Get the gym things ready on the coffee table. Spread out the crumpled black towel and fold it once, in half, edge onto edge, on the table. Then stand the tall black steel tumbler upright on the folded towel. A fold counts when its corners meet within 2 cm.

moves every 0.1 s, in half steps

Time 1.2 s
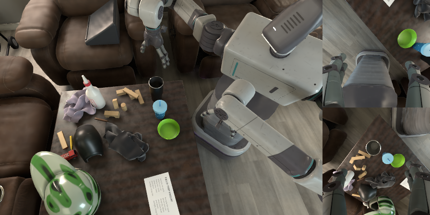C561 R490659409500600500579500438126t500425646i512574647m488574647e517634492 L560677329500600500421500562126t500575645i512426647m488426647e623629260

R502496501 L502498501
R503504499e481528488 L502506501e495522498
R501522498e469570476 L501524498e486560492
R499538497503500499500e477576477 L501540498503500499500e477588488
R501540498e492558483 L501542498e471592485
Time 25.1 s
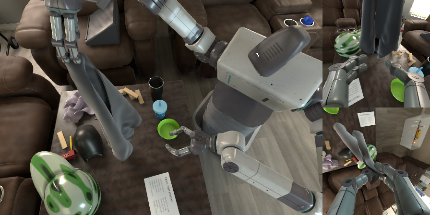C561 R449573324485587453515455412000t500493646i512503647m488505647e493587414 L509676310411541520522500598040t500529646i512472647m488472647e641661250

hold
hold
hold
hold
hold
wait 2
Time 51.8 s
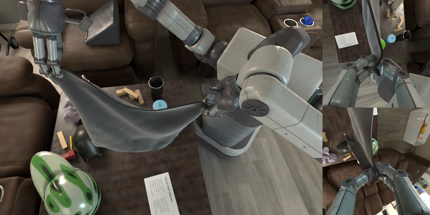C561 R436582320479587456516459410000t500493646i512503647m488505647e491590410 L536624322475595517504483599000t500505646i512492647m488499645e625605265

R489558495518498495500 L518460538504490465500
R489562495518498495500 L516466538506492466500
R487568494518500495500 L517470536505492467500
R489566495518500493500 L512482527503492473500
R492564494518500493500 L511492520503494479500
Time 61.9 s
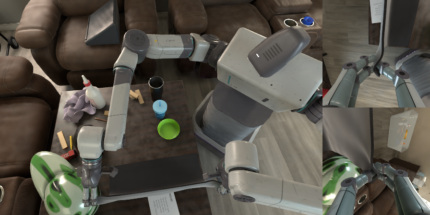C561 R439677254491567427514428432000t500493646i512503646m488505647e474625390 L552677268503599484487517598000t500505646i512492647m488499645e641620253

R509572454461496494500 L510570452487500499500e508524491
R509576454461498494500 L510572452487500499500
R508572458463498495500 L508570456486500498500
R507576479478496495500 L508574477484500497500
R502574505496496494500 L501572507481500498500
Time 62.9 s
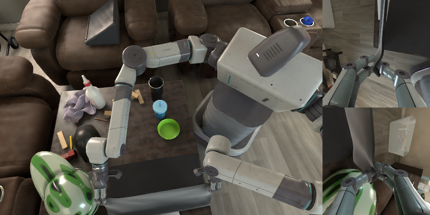C561 R439709258500569427510428432000t500493646i512503647m488505647e471643389 L552709273506590457488543589000t500505646i512492647m488499645e629627254

R492536564538498499500 L490538568486500498500
R491542566534498497500 L492548568486500498500
R492548562525498498500 L492550564487500499500
R495552557516500498500 L494554559492500499500
R496554553509500500500 L496556553494500499500
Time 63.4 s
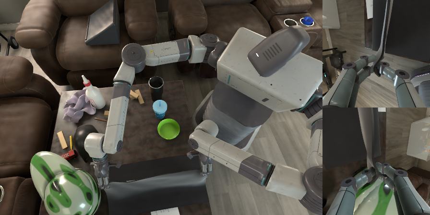C561 R436723275503583445510445417000t500493646i512503647m488505647e471643392 L549723290508585448489553584000t500505646i512492647m488499645e610633262

R494554548503498499500 L496556549496500500500
R495556546 L496558544496500500500
R496556544e498520510 L496558544
R497558547498500499500e498514504 L495558546496500500500
R495556546e499516502 L496558544
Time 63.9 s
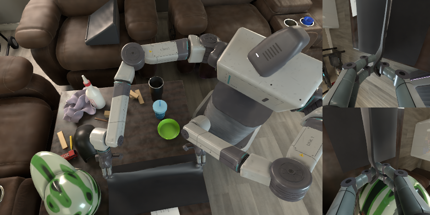C561 R434740287504583445510444417000t500493646i512503647m488505647e469647398 L548740302508582444489557582000t500505646i512492647m488499645e597644271

R497550542499498497500e500518500 L495552541496502500500
R500530526e501516494 L500532526
R500508509500500500500 L501510512500500500500
hold
hold
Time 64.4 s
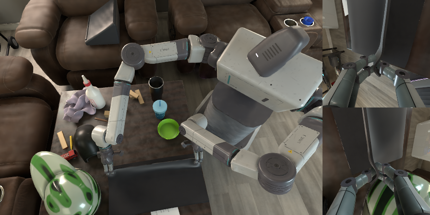C561 R433745291505583444510444418000t500493646i512503647m488505647e469648400 L547746307508582443489557581000t500505646i512492648m488499645e592650276

hold
hold
hold
R501508507 L500512509
R498524514 L498526519
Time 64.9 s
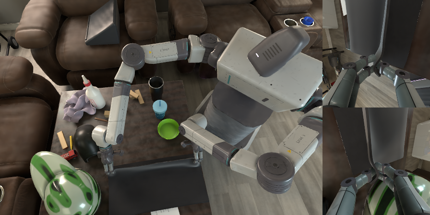C561 R433748292505583444510444418000t500493646i512503647m488505647e469649400 L547748308508582443489557581000t500505646i512492648m488499645e591651276

R495532515e504522486 L499532523
R496530514e504516480 L499530523
R498528514e504520482 L500532526
R498526514e503526488 L499528522
R500516511e502522490 L501518513
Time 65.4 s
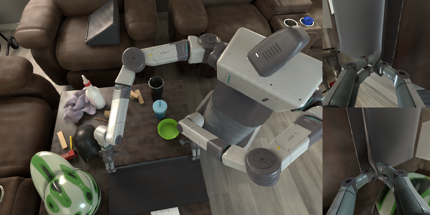C561 R432757296505583444510444418000t500493646i512503647m488505647e469653399 L546757314508582443490557581000t500505646i512492648m488499645e587658282

hold
hold
hold
hold
hold
hold
R502494501
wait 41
Rt500529481i500478487m500476487 Lt500471480i500525486m500518489
Rt500516490i500490493m500488493 Lt500484489i500514492m500507495
Rt500497498i500508499m500505499 Lt500505497i500497497m500491500
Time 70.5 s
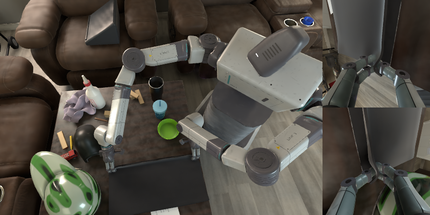C561 R432757296505583444510444418000t500493645i512503646m488505647e469653399 L546757314508582443490557581000t500505646i512492647m488498645e587659282

Rt500488500i500516500m500514500 Lt500515500i500489499m500483502
Rt500486501i500516501m500514500 Lt500516500i500488500m500481502
Rt500488501i500512501 Lt500514501m500485502
Rt500495500i500505500m500505500 Lt500505500i500496500m500494500
Rt500499500i500501500m500501500 Lt500500501m500499500
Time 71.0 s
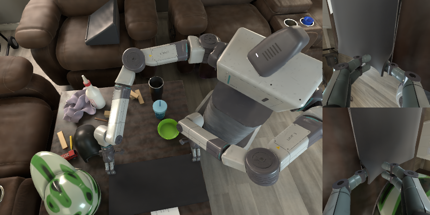C561 R432757296505583444510444418024t500479645i512520647m488520647e469653399 L546757314508582443490557581024t500521645i512481646m488479646e587659282

Rt500501500i500499500 Lt500498500i500501500m500502500
hold
Rt500501500
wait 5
R502494501
hold
hold
R501480512 L501482513
R500464524 L498466525
R498448530 L496452529
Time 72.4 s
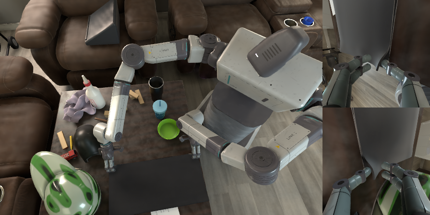C561 R431752299505583444510444418022t500480645i512519647m488519647e469650402 L545753317508582443490557581022t500520645i512481646m488481647e586657283

R499440528 L498442525
R500426520 L498428519
R501412513 L501414513
R502406510 L500410509
R502412510 L500414509
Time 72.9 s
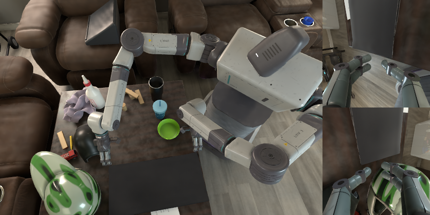C561 R431731304505583444510444418022t500480645i512519647m488519647e468640413 L545732322508582443489557581022t500520645i512481646m488481647e586647282

R501446507 L502448505
L502480501
R503498499
hold
hold
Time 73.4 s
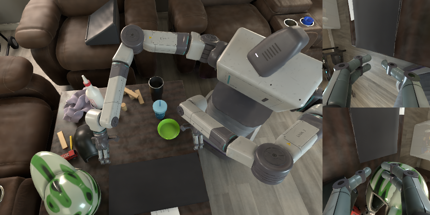C561 R430728304505583444510444418022t500480645i512519647m488519647e469638415 L545728322508582443490557581022t500520645i512481646m488481647e587644282

hold
hold
L501498503
hold
hold
hold
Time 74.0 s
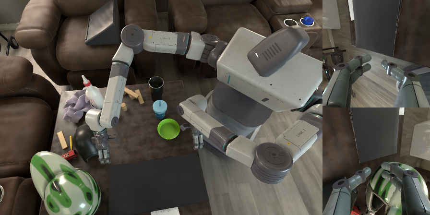C561 R430727304505583444510444418022t500480645i512519647m488519647e469638415 L545728322508582443490557581022t500520645i512481646m488481647e586644282

R519470537503504493500t500494500i500506500m500505500 L517488490
R533446573506510485500t500489500i500511500m500511500 L533478479
R540434589507512484500t500484500i500516500m500516500 L539470476e525462474
R542438588508510482500t500482500i500518500m500518500 L539472476e524450480
R542442588509510480500t500481500i500519500m500519500 L537476475e525460478
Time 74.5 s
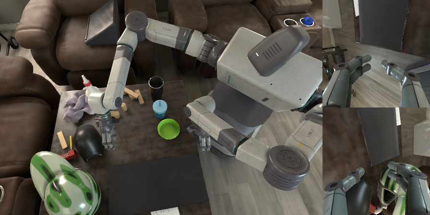C561 R439714323512585448496448415057t500462646i512536647m488536647e472636435 L553722317508582443490558581022t500520645i512481646m488481647e591637277

R541444590509512480500t500481500i500519500m500519500 L537476475
R544452594511512479500t500481500i500519500m500519500 L537476475
R544452594511512479500t500483500i500519500m500519500 L537472475
R546460594510512478500t500486500i500517499m500516499 L537474475
R546470599510512476500t500488499m500511499 L536474477
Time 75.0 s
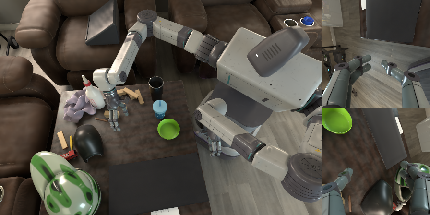C561 R450703348522585453476458412111t500436646i512564647m488563647e482649459 L562716310508582443489557581022t500520645i512481646m488481647e600630270

R547478601512512477500e549562558 L537474475
R547480601512514477500t500496500e552560551 L539474476
R547482601510514476500t500500501e556556546 L539476476
R547488601511512474500t500501500 L536476477
R547486601511512474500 L537474475e541466485
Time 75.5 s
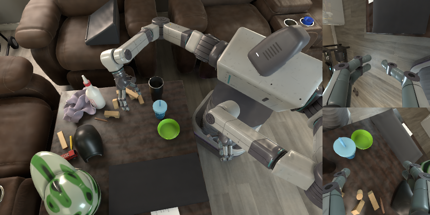C561 R462699375534584457458473414118t500432646i512567646m488567646e499668475 L572710303508582443489557581022t500520645i512481646m488481647e611625264

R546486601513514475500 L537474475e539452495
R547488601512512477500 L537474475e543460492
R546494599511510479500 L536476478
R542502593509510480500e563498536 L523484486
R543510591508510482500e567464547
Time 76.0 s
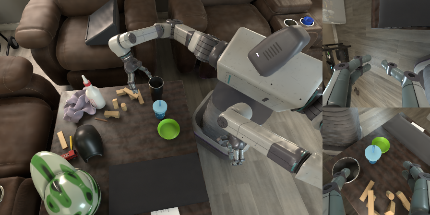C561 R474699401545580459444490418118t500432645i512567646m488567646e518677484 L580705298508582443490557581022t500520645i512481646m488481647e622616261

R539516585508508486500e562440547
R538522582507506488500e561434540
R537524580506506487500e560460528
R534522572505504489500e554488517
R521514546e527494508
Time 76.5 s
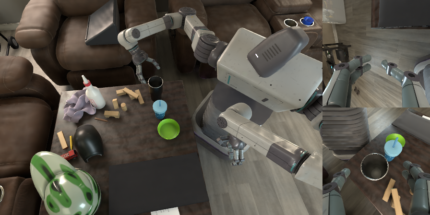C561 R483705422551576460439500421118t500432645i512567646m488567646e536666494 L580705298508582443490557581022t500520645i512481646m488481647e621617261

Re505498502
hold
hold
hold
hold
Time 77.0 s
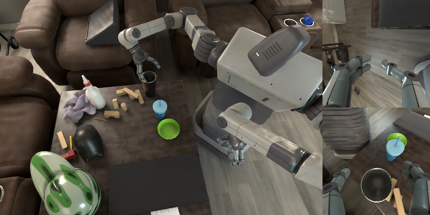C561 R484706422551577461439500421118t500432645i512567646m488567646e537666494 L580705298508582443490557581022t500520645i512481646m488481647e621616261

R498514504t500505500i500495500m500495500
R494534508500502500500t500509502i500493502m500493502
R492542509t500502500i500498500m500498500
R492540509t500502501i500496501m500497501
R492538508t500513502i500488501m500489501
